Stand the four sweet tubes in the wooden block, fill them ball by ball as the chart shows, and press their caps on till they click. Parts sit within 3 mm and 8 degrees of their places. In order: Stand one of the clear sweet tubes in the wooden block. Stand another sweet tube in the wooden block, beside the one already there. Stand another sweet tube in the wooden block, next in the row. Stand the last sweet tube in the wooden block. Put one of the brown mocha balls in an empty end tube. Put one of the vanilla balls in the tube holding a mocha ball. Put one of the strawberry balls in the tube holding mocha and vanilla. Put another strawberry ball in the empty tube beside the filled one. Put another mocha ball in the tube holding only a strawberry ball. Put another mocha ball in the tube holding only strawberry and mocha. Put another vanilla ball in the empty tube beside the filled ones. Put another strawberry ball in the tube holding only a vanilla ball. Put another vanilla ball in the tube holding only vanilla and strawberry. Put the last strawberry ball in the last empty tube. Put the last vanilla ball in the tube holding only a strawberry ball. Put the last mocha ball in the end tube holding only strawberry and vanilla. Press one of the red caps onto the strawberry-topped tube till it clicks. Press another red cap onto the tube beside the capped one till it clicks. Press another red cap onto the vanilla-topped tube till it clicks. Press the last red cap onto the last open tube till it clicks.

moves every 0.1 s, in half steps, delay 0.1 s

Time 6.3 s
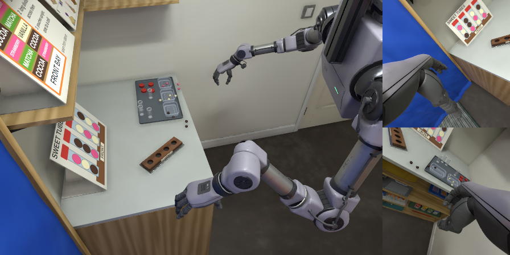C544 R537728579500600500400500494037t515521624i523573625m505573626r487573622l466574610e630646545 L505682352500600500600500493096t515512623i526395624m505394625r484394622l460398603e593678346

B493446584
B494448582
B494448582
B494451578
B494452576
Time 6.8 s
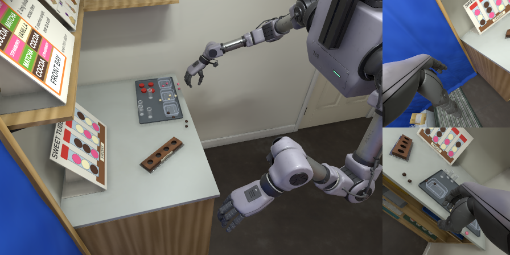C544 R497728574500600500407500465037t515521624i523573625m505573626r487573622l466574610e596646569 L534682348500600500597500523096t515512623i526395624m505394625r484394622l460398603e621678369

B494453573
B494456569
B494459565
B494462561
B494465556
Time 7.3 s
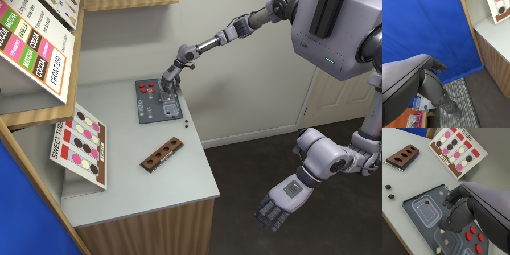C544 R467728560500600500419500442037t515521624i523573625m505573626r487573622l466574610e562646581 L560682351500600500588500547096t515512623i526395624m505394625r484394622l460398603e638678394

R500500500 B495467552
B495469548
B496472544
B496476538
B497480532
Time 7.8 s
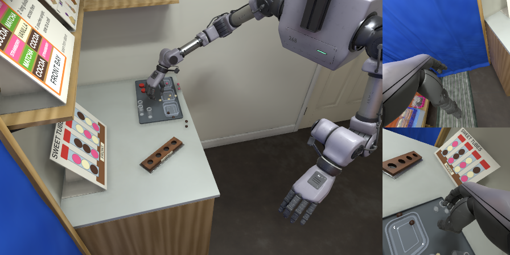C544 R448728546500600500430500428037t515521624i523573625m505573626r487573622l466574610e537646583 L576682357500600500578500562096t515512623i526395624m505394625r484394622l460398603e646678414

B497483527
B497486522
B498489517
B499493511
hold
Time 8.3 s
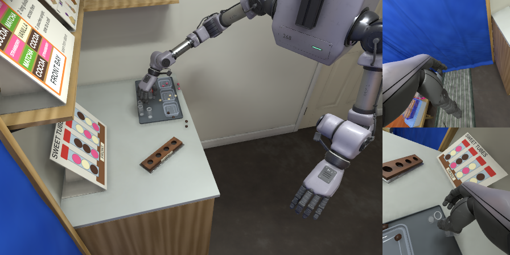C544 R440728538500600500437500423037t515521624i523573625m505573626r487573622l466574610e524646583 L584682361500600500573500569096t515512623i526395624m505394625r484394622l460398603e649678424

hold
hold
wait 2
Rt500498500i500503501m500501500
Rt500490501i501511502m500507501r501492496l501497499
Rt500478501i502523501m500519501r502474481l504481494
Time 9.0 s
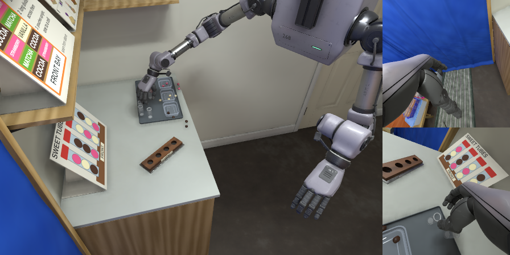C544 R439728537500600500437500422038t515520624i523574625m505573626r487573622l466574610e523646583 L584682361500600500572500569096t515512623i526395624m505394625r484394622l460398603e649678425

Rt501475500i502524499m500527500r502467460l506468478
Rt500477497i502521497m500525498r501477454l506468457
Rm500516498r500492465l503484459
Rt500493498m500507499r500500487l500497475
Rr500500495l500501492
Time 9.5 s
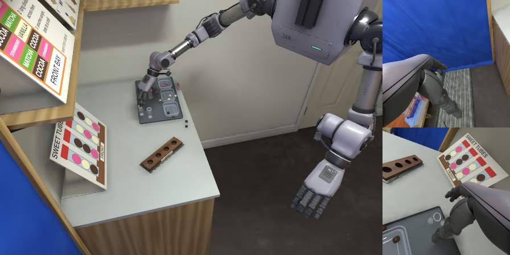C544 R439728537500600500437500422096t515490623i526604625m505604625r489539572l473537569e523646583 L584682361500600500572500569096t515512623i526395624m505394625r484394622l460398603e649678425

Rr500501497l500500497
hold
hold
Rt500509501i499493501m500496500
Rt500512501i499490501m500493500
Rt500514501i499488501m500490500
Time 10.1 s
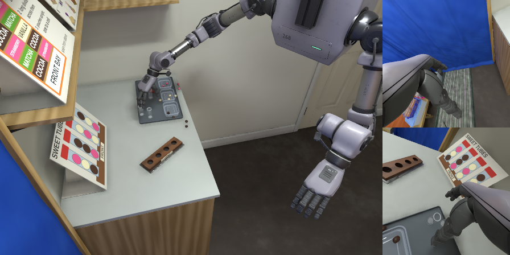C544 R439728537500600500437500422096t515489623i526604625m505606625r489540566l473538560e523646583 L584682361500600500572500569096t515512623i526395624m505394625r484394622l460398603e649678425

Rt500512500i499490500m500489500
Rt500511500i499490500m500489500
Rt500511500i499489500m500489500
Rt500511500i499489500m500489500
Rt500511500i499489500m500489500
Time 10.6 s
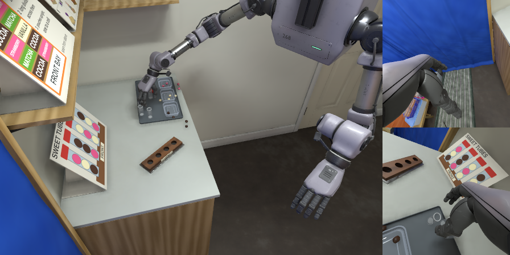C544 R439728537500600500437500422063t515509624i524586625m505589625r489540566l473538560e523646583 L584682361500600500572500569096t515512623i526395624m505394625r484394622l460398603e649678425

Rt500504500i500495500m500489500
Rt500502500i500495500m500495500
Rt500502500m500495500
Rt500499500i500499500m500500501
Rt500505500i500497500m500496500l500500499
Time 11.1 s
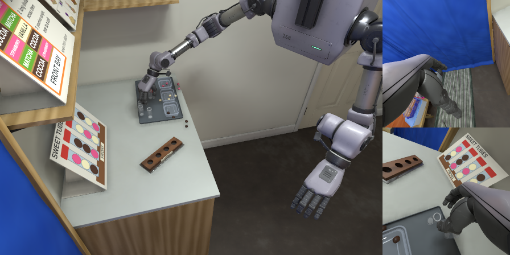C544 R439728537500600500437500422041t515518624i523574625m505575625r489540566l473538560e523646583 L584682361500600500572500569096t515512623i526395624m505394625r484394622l460398603e649678425

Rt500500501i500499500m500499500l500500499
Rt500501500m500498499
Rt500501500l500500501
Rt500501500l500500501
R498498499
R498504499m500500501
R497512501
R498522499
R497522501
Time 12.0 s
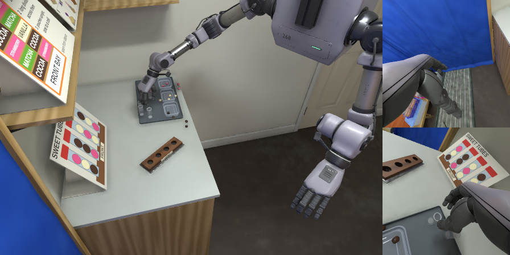C544 R439730537500600500437500422038t515520625i523573625m505573626r489540566l473538560e523647582 L584682361500600500572500569096t515512623i526395624m505394625r484394622l460398603e649678425

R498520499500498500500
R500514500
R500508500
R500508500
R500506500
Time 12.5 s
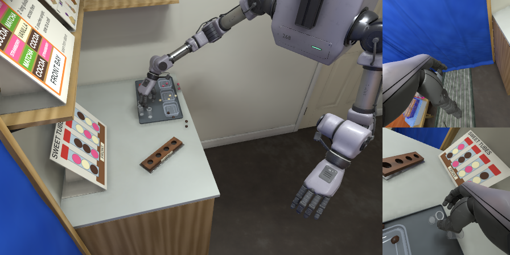C544 R439734537500600500438500422038t515520625i523573625m505573626r489540566l473538560e523651578 L584682361500600500572500569096t515512623i526395624m505394625r484394622l460398603e649678425

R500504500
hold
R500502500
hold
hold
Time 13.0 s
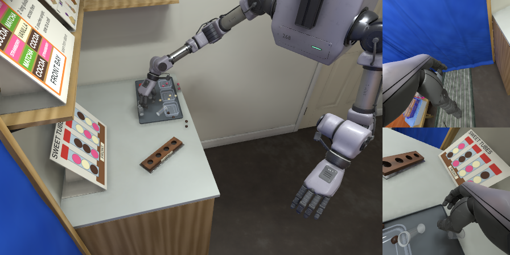C544 R439735537500600500437500422038t515520625i523573625m505573626r489540566l473538560e523651577 L584682361500600500572500569096t515512623i526395624m505394625r484394622l460398603e649678425

hold
R497492498
R494490494
R491502492
R491518489
R493520488
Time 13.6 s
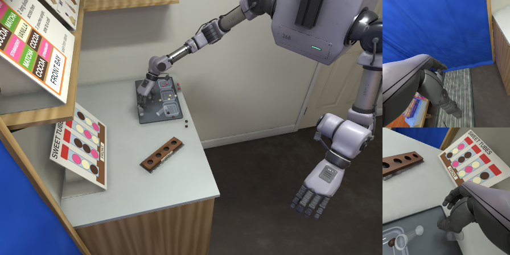C544 R437735536500600500437500422038t515520625i523573625m505573626r489540566l473538560e522652576 L584682361500600500572500569096t515512623i526395624m505394625r484394622l460398603e649678425

R496514492
R497508498
hold
hold
hold
R508494503503498502500
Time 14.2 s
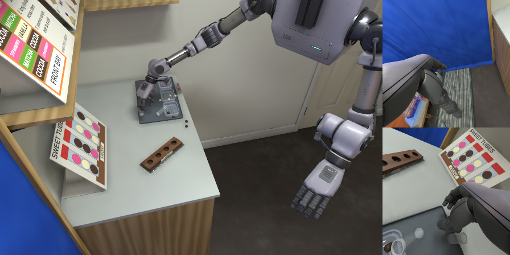C544 R436737535500600500437500422038t515520625i523573625m505573626r489540566l473538560e521655572 L584682361500600500572500569096t515512623i526395624m505394625r484394622l460398603e649678425

R516490505504492505500
R526492508508482510500
R531498508511474512500
R531502508513470516500
R528504509512468518500
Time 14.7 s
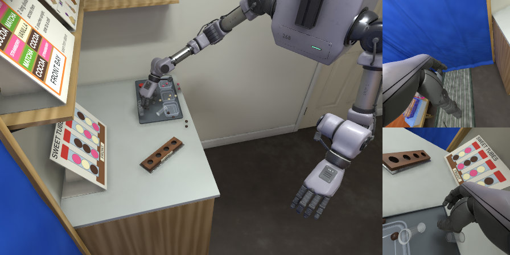C544 R441736536493600505447501415038t515520625i523573625m505573626r489540566l473538560e525652578 L584682361500600500572500569096t515512623i526395624m505394625r484394622l460398603e649678425

R527506510510468518500
R527506510510470518500
R525508509508470520500
R526508508507470519500
R525508509506470520500
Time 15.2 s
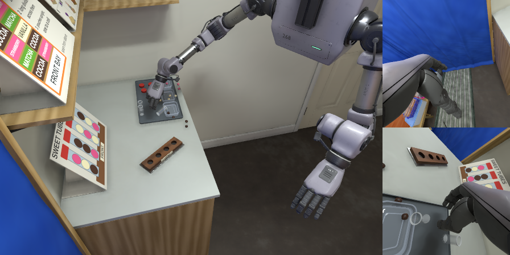C544 R447737539474596511472503404038t515520625i523573625m505573626r489540566l473538560e529650584 L584682361500600500572500569096t515512623i526395624m505394625r484394622l460398603e649678425

R527508510506470520500
R525508509503470521500
R525508509503468521500
R526510512501470520500
R526510512500470519500
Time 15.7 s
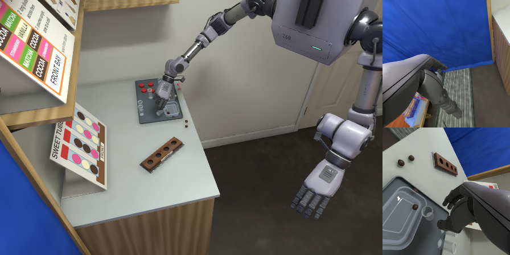C544 R453739541454588505499505400038t515520625i523573625m505573626r489540566l473538560e533646590 L584682361500600500572500569096t515512623i526395624m505394625r484394622l460398603e649678425

R527510513498470521500
R527510513498468521500
R529512514497470519500
R529510514495472518500
R524506511497482512500
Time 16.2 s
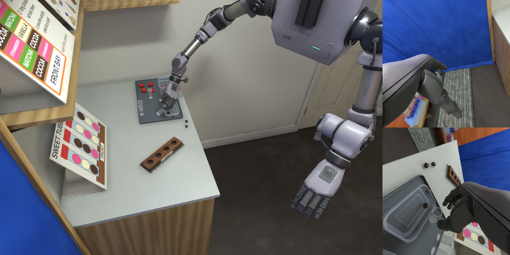C544 R460742544439578489525506403038t515520625i523573625m505573626r489540566l473538560e531641593 L584682361500600500572500569096t515512623i526395624m505394625r484394622l460398603e649678425

R517504507
R509504504
R506502502
hold
R500500500
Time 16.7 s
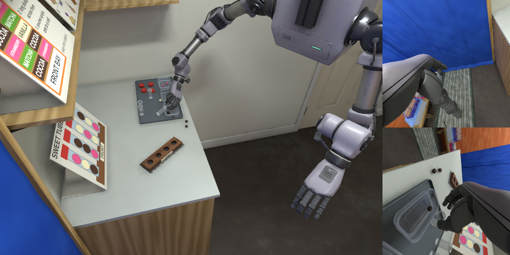C544 R464743545436575483532506405038t515520625i523573625m505573626r489540566l473538560e532640594 L584682361500600500572500569096t515512623i526395624m505394625r484394622l460398603e649678425

hold
hold
R494506498
R488510497
R480516494
R477518495
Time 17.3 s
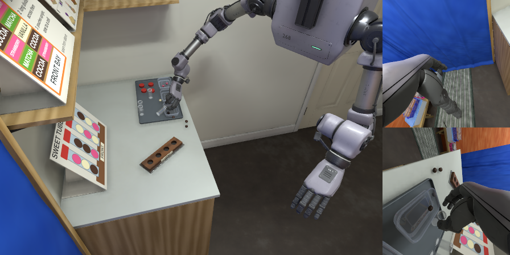C544 R463744545436575483532506406038t515520625i523573625m505573626r489540566l473538560e532642593 L584682361500600500572500569096t515512623i526395624m505394625r484394622l460398603e649678425

R480516494
R486510496
hold
hold
hold
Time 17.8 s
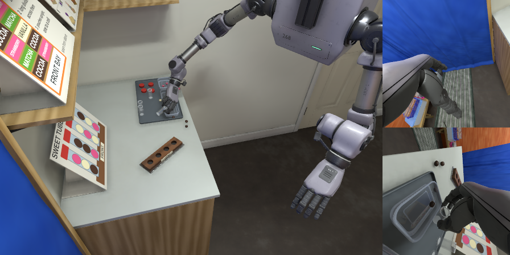C544 R458747544436575483532506406038t515520625i523573625m505573626r489540566l473538560e532648588 L584682361500600500572500569096t515512623i526395624m505394625r484394622l460398603e649678425

R500500500498500499500t500504500i500496500m500496500
Rt500506500i499495500m500494500
Ri499495500m500494500
Rt500505500i499494500m500494500
Rt500505500i499494500m500494500
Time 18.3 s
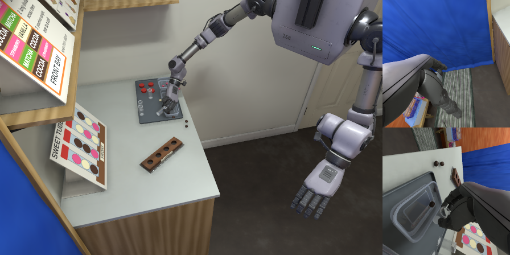C544 R458747544436575483532505405027t515526625i522568626m505567626r489540566l473538560e532648588 L584682361500600500572500569096t515512623i526395624m505394625r484394622l460398603e649678425

Rt500505500i499494500m500494500
Rt500500499i500499500m500494500
Rt500502499i500497499m500498499
Rt501509498i500495498m500497498l500500499
Rt501515496i499493498m500496497r500500497l500500497
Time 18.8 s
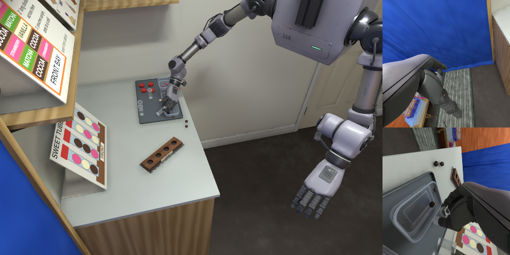C544 R458747544436575483532505405021t515526624i522564626m505561626r489540566l473538560e532648588 L584682361500600500572500569096t515512623i526395624m505394625r484394622l460398603e649678425

Rt501518495i499492498m500494497
Rr500500497
Rt502515496r500500497l500500498
R500502500i499491497l500500498
R499496502r500500497l500500498
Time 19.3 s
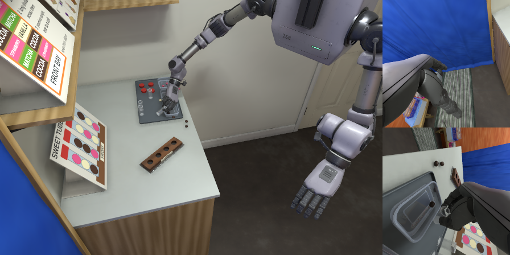C544 R458747544436575483532505405018t515529624i522564626m505561625r489541561l473538556e532648588 L584682361500600500572500569096t515512623i526395624m505394625r484394622l460398603e649678425

R501484503r500501497l500500498
R503468502
R503458502r500501497l500501498
R504460501
R503470499
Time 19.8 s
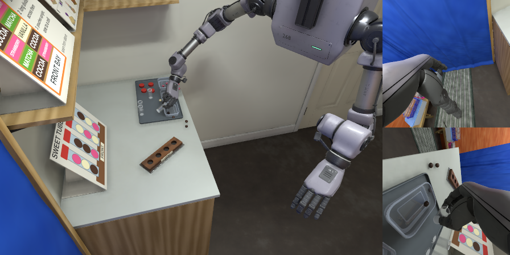C544 R459740544436575483532506405018t515529624i522564625m505561625r488542557l473538553e530642592 L584682361500600500572500569096t515512623i526395624m505394625r484394622l460398603e649678425

R503482499r500501499l500501498
hold
hold
hold
hold
R498492492
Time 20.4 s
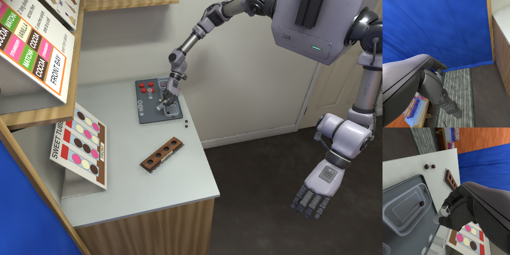C544 R459737544436575483532505405018t515529624i522564625m505561625r488543556l472539551e528636595 L584682361500600500572500569096t515512623i526395624m505394625r484394622l460398603e649678425

R495484478
R488482456
R479486434
R466488413
R457490405
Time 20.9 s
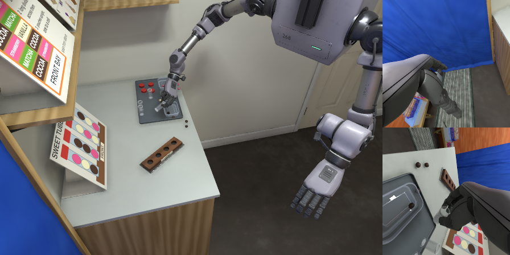C544 R457734536436575482532505406018t515529624i522564625m505561625r488543556l472539551e528638594 L584682361500600500572500569096t515512623i526395624m505394625r484394622l460398603e649678425

R454492403502502501500
R453496404502506497500
R461496417503514488500
R470496430507522478500
R478496442508526474500
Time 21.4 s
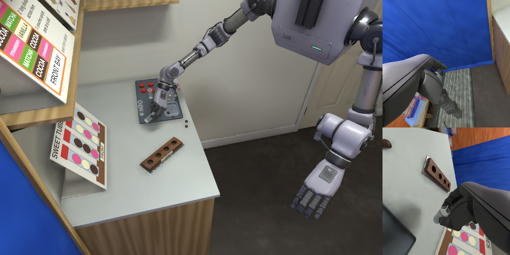C544 R445732511439578486528505404018t515529624i522564625m505561625r488543556l472539551e531658576 L584682361500600500572500569096t515512623i526395624m505394625r484394622l460398603e649678425

R481496445505526474500
R486496448503526473500
R491496448502526472500
R494496448502526472500
R496498452499526473500
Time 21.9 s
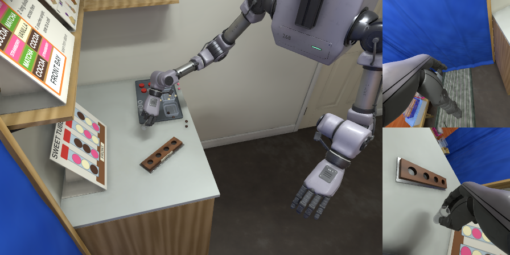C544 R442732498459591501507504400018t515529624i522564625m505561625r488543556l472539551e527667556 L584682361500600500572500569096t515512623i526395624m505394625r484394622l460398603e649678425

R498498453497526472500
R499498454497526472500
R501496455496526473500
R503498456493526474500
R503498456492526476500
